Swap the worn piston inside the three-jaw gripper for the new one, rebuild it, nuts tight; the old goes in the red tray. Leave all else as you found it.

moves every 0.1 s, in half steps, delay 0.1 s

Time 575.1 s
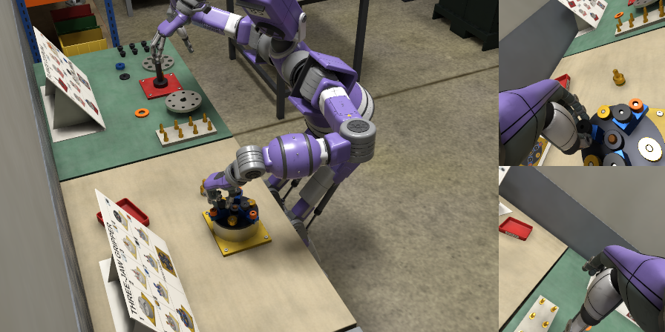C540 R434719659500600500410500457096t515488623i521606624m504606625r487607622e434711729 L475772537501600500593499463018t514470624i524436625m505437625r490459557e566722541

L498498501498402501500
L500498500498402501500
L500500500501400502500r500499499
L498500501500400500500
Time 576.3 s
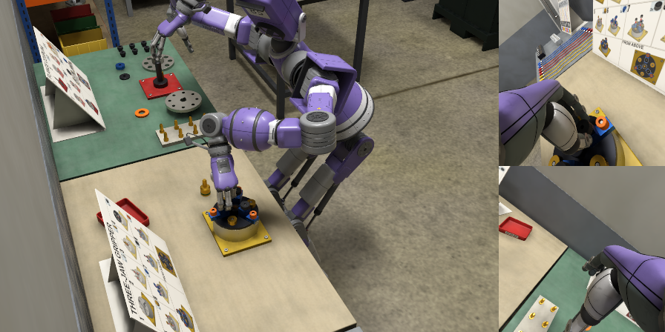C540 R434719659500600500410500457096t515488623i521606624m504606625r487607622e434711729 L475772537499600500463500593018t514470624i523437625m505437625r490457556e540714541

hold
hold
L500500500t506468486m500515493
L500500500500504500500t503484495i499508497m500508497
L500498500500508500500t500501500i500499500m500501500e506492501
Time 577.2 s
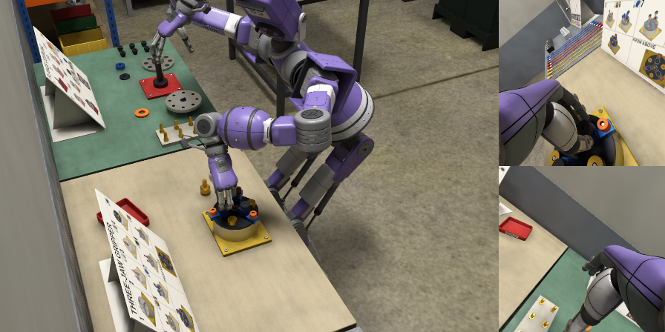C540 R434719659500600500410500457096t515488623i521606624m504606625r487607622e434711729 L475771537500600500465500594023t514472624i524435625m505435625r490457556e538713541

L503498500500618500500t500505500i500496501m501495500r500502504e616524495
L503498500500622500500t500505500i500498500r500503506
L501500502501622502500t501503500i500499500m501498500r500502508
L500500500501616502500t501500500
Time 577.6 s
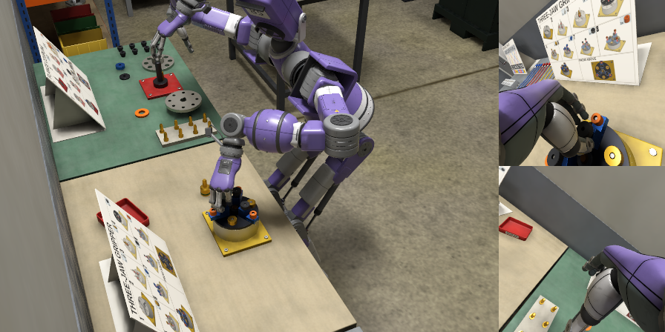C540 R434719659500600500410500457096t515488623i521606624m504606625r487607622e434712729 L475771537501600500540500592031t514477624i524431626m506430625r490459559e558718540

L502500499501610502500i500499500r500500504
L502500499501602502500
L500500500501598502500t500499500
L499500498501598502500r500500501
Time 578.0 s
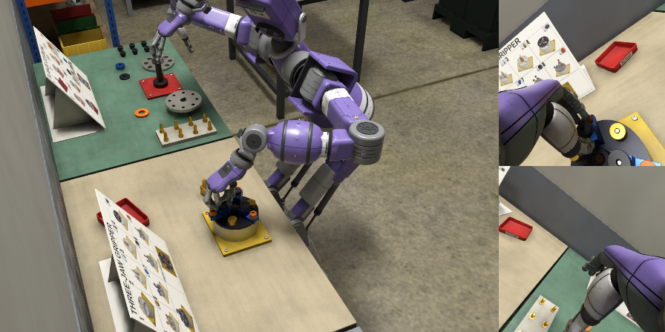C540 R434719659500600500410500457096t515488623i521606624m504606625r487607622e434712729 L475771537501600500593499538032t515477624i524430625m506430625r490460565e573725543

L499500498501598502500
L499500498501600502500
L499498498501604502500
L500500500500610500500e418476486
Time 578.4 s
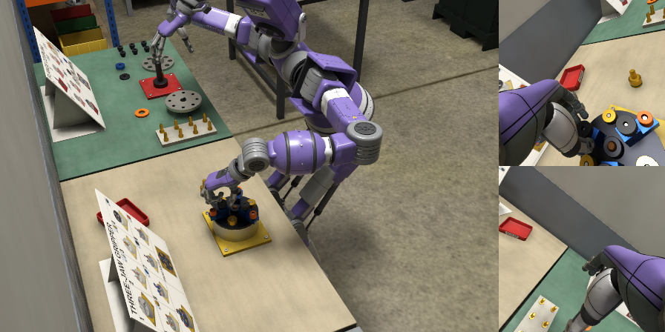C540 R434719659500600500410500457096t515488623i521606624m504606625r487607622e434712729 L475771537501600500595499470031t515476624i524430625m506430625r490460566e569724542

L498500501500616500500
L498500501500622500500
L500502500502624499500e374484502
L500502500500622497500
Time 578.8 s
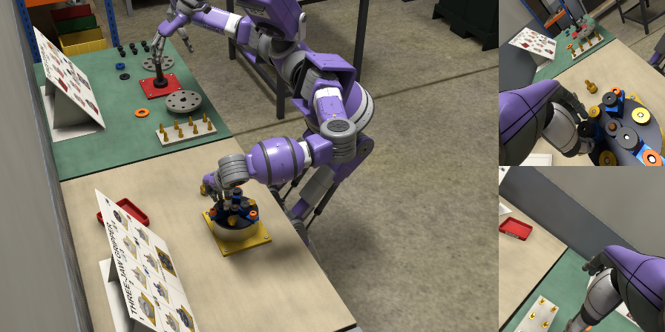C540 R434719659500600500410500457096t515488623i521606624m504606625r487607622e434711729 L475771537499600500543500410031t515476624i524430625m506430625r490460566e550720539

L498500501499622498500e386482520
L498500501498624497500
L500498500496622498500e420482525
L500502500496620498500e443472524
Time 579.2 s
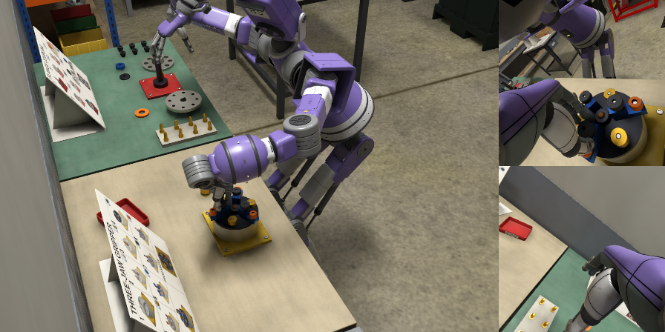C540 R434719659500600500410500457096t515488623i521606624m504606625r487607622e434711729 L475771537499600501459500409031t515476624i524430625m506430625r490460566e528717543

L502504499496620498500e460464521
L502504499498590497500
L502502499498544497500
L502500499499512498500
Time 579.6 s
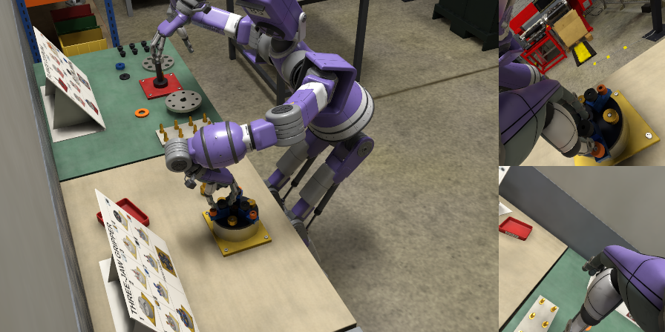C540 R434719659500600500410500457096t515488623i521606624m504606625r487607622e434711729 L475771537500600500407500464031t515476624i524430625m506430625r490460566e519712546

hold
L500500500
L500500500500498500500t500495500i500504500m500505500
L500500500500496500500
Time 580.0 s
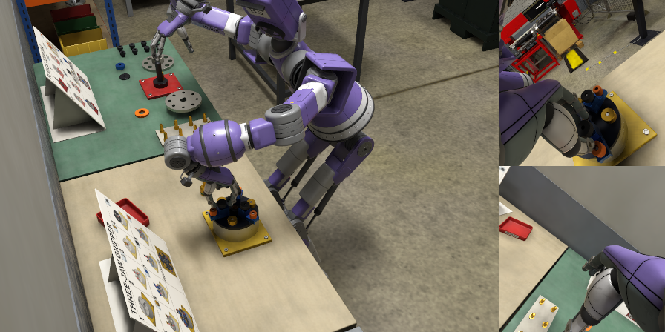C540 R434719659500600500410500457096t515488623i521606624m504606625r487607622e434711729 L475771537500600500405500469031t515476624i524430625m506430625r490460566e519712546

L500500500500494500500i500504500m500505500
L500500500500492500500t500501500i500505500m500505500
L500500500500490500500t500501500m500505500
L502500499500484500500t500498500i499500500m500501500
